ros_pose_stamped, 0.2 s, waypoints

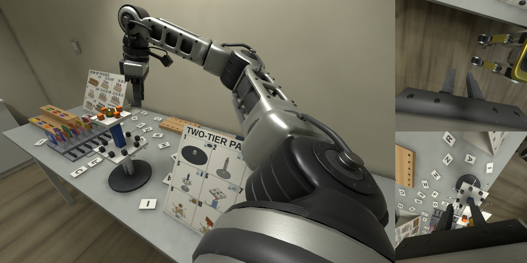R 501 -384 1084, 16 5 -98, -62 78 -6, 37. L 341 124 1076, 1 -17 -98, -100 -5 0, 26. Base. Head -58 33. Camera 87 -76 1270, 45 -71 -54, -85 -53 0
right_pose: {position: {x: 0.5008, y: -0.3841, z: 1.0843}, orientation: {x: -0.328, y: 0.941, z: -0.002, w: 0.087}}
right_gripper: {position: 0.0365}
left_pose: {position: {x: 0.3409, y: 0.1237, z: 1.0759}, orientation: {x: 0.721, y: -0.687, z: 0.063, w: 0.061}}
left_gripper: {position: 0.0258}
base: {forward: 0.0000, left: 0.0000, turn_left: 0.000}
head: {pan: -1.013, tilt: 0.573}

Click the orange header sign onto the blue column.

right_pose: {position: {x: 0.4779, y: -0.4120, z: 1.0804}, orientation: {x: -0.327, y: 0.938, z: 0.003, w: 0.119}}
left_pose: {position: {x: 0.3409, y: 0.1239, z: 1.0758}, orientation: {x: 0.721, y: -0.687, z: 0.063, w: 0.061}}
